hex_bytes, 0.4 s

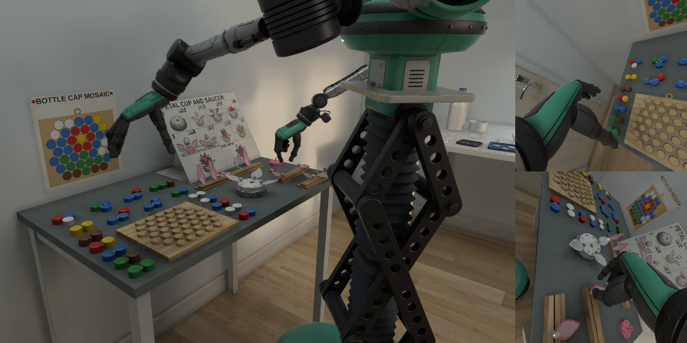R 100 381 1253, -5 99 11, -96 -2 -27, 9, tips 15 29 124, 16 64 125, 6 44 75, -10 40 66, -21 39 60. L -250 229 814, 0 100 0, 99 0 11, 96, tips 15 12 123, 21 -106 124, 4 -106 125, -13 -107 122, -28 -104 102. Base. Camera 476, 0 32 95, 100 -1 0

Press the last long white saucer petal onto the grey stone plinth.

7BC63080B7CA7B952AE6C800800800800800800800800800800800800800800800800800800800800800000800800800800800800800800800800800800800800800800800800
